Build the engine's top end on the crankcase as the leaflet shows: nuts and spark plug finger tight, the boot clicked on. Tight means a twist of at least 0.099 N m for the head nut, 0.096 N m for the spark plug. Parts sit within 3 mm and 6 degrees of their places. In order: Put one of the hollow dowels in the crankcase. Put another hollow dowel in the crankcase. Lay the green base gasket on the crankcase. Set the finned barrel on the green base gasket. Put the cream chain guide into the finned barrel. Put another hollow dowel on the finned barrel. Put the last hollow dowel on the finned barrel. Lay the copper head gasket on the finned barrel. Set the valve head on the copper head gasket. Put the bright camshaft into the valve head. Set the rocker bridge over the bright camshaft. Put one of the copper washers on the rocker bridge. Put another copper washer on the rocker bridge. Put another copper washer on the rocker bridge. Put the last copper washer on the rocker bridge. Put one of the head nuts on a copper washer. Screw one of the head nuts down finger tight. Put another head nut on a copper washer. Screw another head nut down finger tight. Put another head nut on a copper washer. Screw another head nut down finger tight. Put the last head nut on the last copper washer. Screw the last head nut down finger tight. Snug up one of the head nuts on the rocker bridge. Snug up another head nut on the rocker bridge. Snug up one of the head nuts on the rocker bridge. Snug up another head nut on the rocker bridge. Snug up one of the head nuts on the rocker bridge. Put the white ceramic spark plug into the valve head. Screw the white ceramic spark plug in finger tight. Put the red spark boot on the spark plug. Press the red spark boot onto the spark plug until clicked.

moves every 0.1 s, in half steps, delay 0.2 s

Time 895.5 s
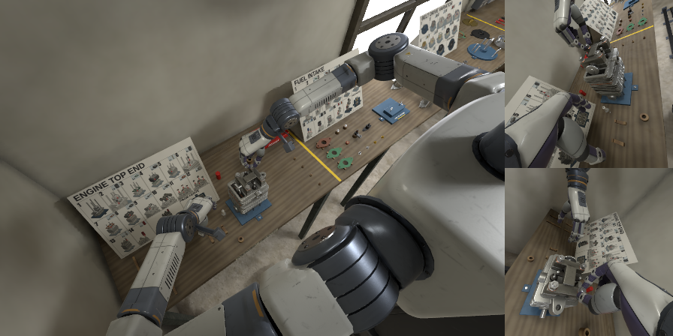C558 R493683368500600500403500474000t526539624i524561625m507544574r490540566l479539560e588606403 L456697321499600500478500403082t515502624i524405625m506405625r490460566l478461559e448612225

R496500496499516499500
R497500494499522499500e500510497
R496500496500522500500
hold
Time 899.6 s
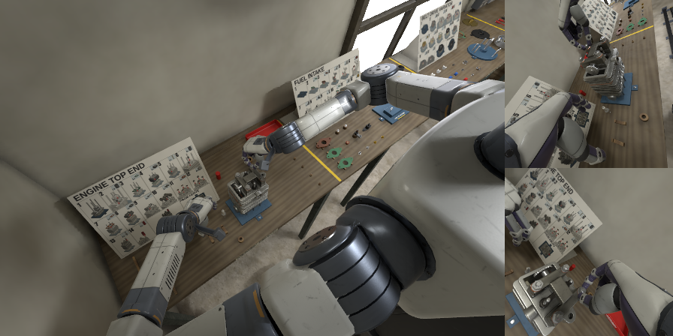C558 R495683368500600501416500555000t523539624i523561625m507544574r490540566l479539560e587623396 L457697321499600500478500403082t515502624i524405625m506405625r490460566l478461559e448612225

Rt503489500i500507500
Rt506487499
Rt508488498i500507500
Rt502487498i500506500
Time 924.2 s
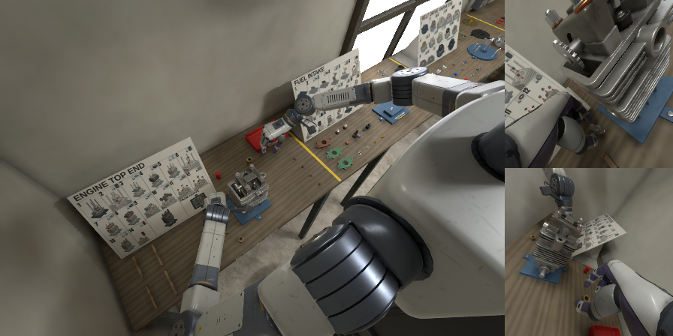C558 R510703397481597486408477468016t523525625i521567626m507544574r490540566l479539560e613627399 L465725341500600500522500402014t515474624i515433626m506456574r490460566l479461560e466647240

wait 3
L500502500t500495500i500506500
L500504500
Lt500495500i500506500
Lt500496500i501506500
Lt500496500i501506500
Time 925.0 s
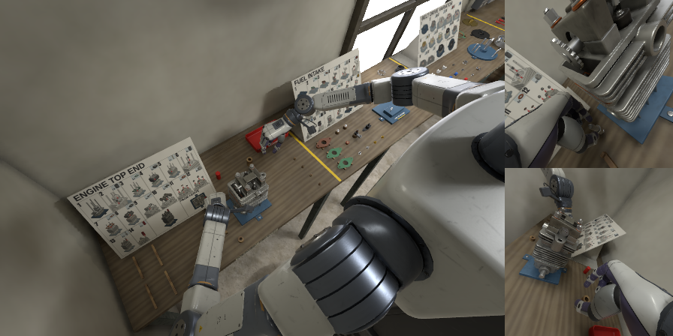C558 R510703397481597485408477469016t523525625i521567626m507544574r490540566l479539560e613627399 L465725341500600500522500402010t515471624i515436626m506457574r490460566l479461560e467648240

Lt500496500i501506500
Lt500496500i501506500
Lt500497499i500504498
Lt500493497i501508496m500500498r500500498l500500498
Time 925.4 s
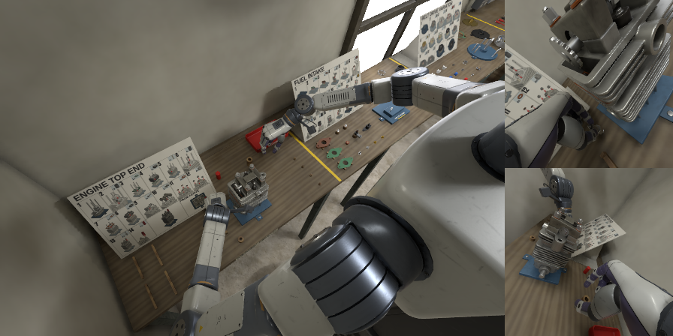C558 R510703397481597485408477469016t523525625i521567626m507544574r490540566l479539560e613627399 L465726341500600500522500402002t515466624i516443626m506457574r490460566l479461560e467648240

R499500499 L500500500t501488496i502511495m500500497r500500497
L500496500m500500497r500500497l501500497
L500492500m500500497r500500497
L500490500m500500497r500500497l501500497
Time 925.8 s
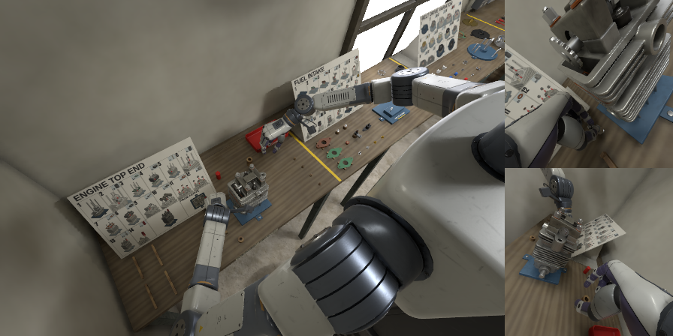C558 R510703397481597485408477469016t523525625i521567626m507544574r490540566l479539560e613627399 L465726341500600500522500402000t515466624i516445625m506456572r490460564l479461558e467648240

L500488500m500500497r500500497
L500488500m500500497r500500497l500500498
L499490499m500500497r500499497l500500498
hold
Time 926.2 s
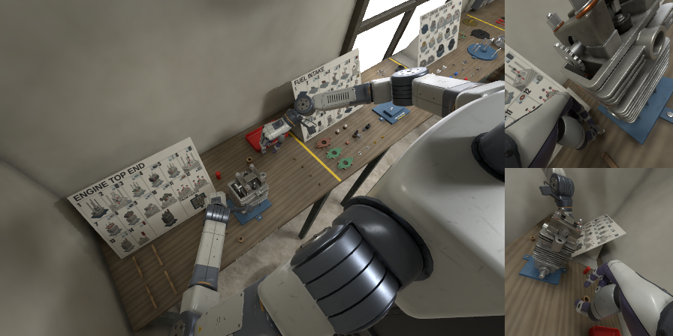C558 R510703397481597485408477469016t523525625i521567626m507544574r490540566l479539560e613627399 L465724341500600500521500402000t515465624i517445625m506456569r490460561l479461555e466647240

Lt502490497m500500497r500499498l500499498
hold
hold
L500492500m500499498r500499499l500499499
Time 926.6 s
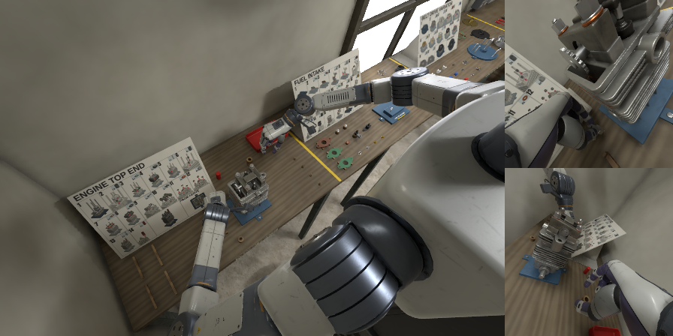C558 R510703397481597485408477469016t523525625i521567626m507544574r490540566l479539560e613627399 L465723341500600500522500402000t515465624i517445625m506456566r490459558l479460553e466647239

L501484501
L500474500
L499466499r499499499l500499499
L497460500
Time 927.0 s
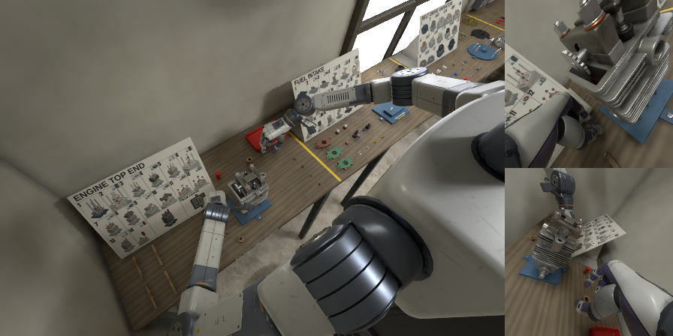C558 R510703397481597485408477469016t523525625i521567626m507544574r490540566l479539560e613627399 L465721341500600500522500402000t515465624i517445625m506455563r490458557l479459551e465646239

L497454500
L497448500
L499440499500498500500
L500436500
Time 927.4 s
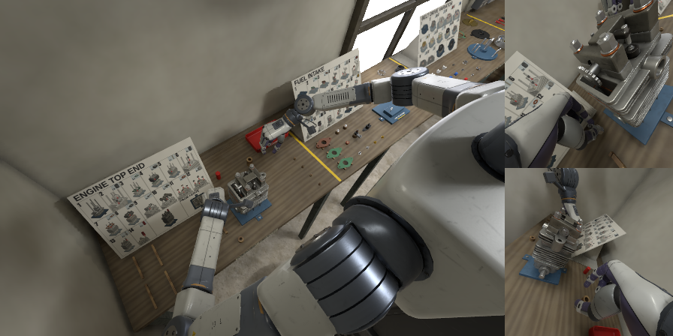C558 R510703397481597485408477469016t523525625i521567626m507544574r490540566l479539560e613627399 L465714341500600500522500402000t515465624i517445625m506455563r490457556l478458551e463644238

L500432500
L500430500
L501430499
L501430499
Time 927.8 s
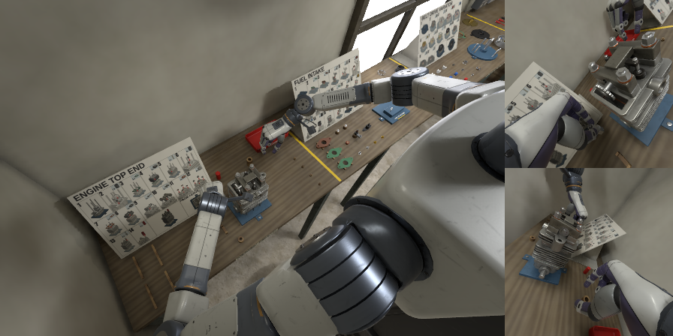C558 R510703397481597485408477469016t523525625i521567626m507544574r490540566l479539560e613627399 L465704341500600500523500403000t515465624i517445625m506455563r490457556l478458551e460640236

L500430500500498500500
L497428500
L499430499e477470502
L500430500
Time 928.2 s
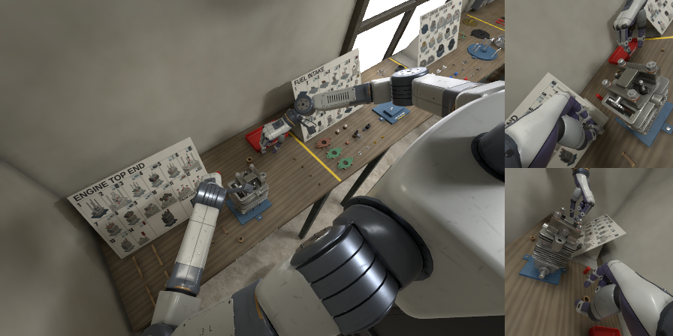C558 R510703397481597485408477469016t523525625i521567626m507544574r490540566l479539560e613627399 L465691341500600500523500403000t515465624i517445625m506455563r490457556l478458551e456635235

L501432501499498499500
L507432504
L517434509500496500500
L529446516500494500500
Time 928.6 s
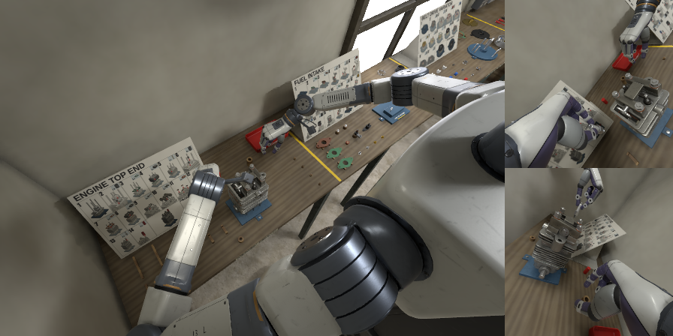C558 R510703397481597485408477469016t523525625i521567626m507544574r490540566l479539560e613627399 L465676341500600500524500403000t515465624i517445625m506455563r490457556l478458551e452630236

L540460525500492500500
L550476532499490499500
L559490535500490500500
L563498537500490500500
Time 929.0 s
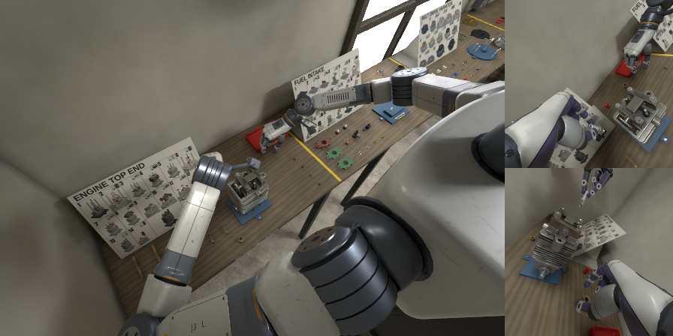C558 R510703397481597485408477469016t523525625i521567626m507544574r490540566l479539560e613627399 L469665343500600500527500404000t515465624i517445625m506455563r490457556l478458551e452631241

L563500537500490500500
L561500538500490500500
L561502541499490501500
L563500542499490501500t502489496
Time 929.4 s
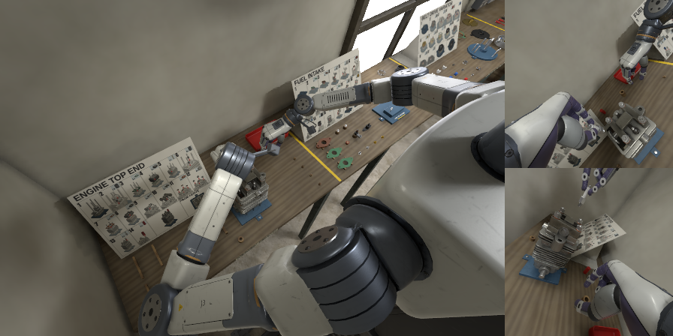C558 R510703397481597485408477469016t523525625i521567626m507544574r490540566l479539560e613627399 L481664350500600500534500406000t515465624i517445625m506455563r490457556l478458551e456640254

L563498542500490500500
L564502541500488500500
L561508538500484500500
L547522529500478500500e544524552
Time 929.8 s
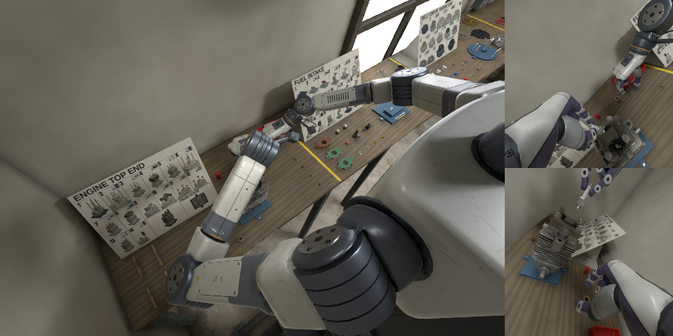C558 R510703397481597485408477469016t523525625i521567626m507544574r490540566l479539560e613627399 L492664358500600500540500408000t516465624i517445625m506455563r490457556l478458551e463647269

L532536519500472500500e540522531
L515544507501468501500
L504544502501470501500
L499542499500474500500
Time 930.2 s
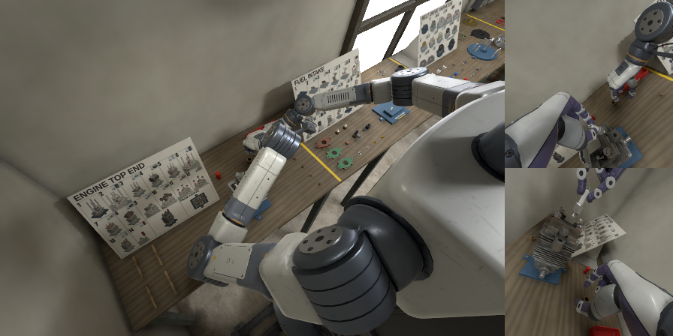C558 R510703397481597485408477469016t523525625i521567626m507544574r490540566l479539560e613627399 L502667364500600500552500415000t516465624i517445625m506455563r490457556l478458551e472652279

L499538499500478500500
L501530499500482500500
L501524499500486500500
L500516497500488500500
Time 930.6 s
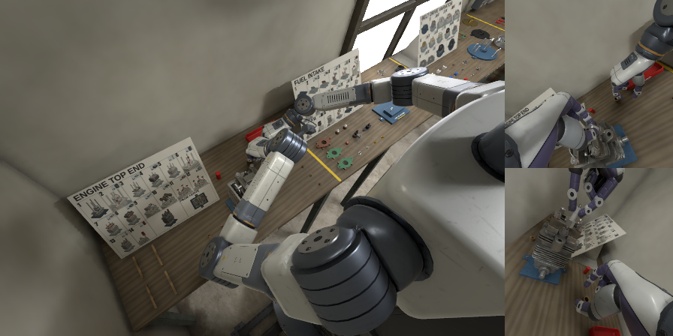C558 R510703397481597485408477469016t523525625i521567626m507544574r490540566l479539560e613627399 L502675364500600500567500425000t516465624i517445625m506455563r490457556l478458551e477656279

L500512497
L500506500500496500500
L500504500500498500500
L500502500
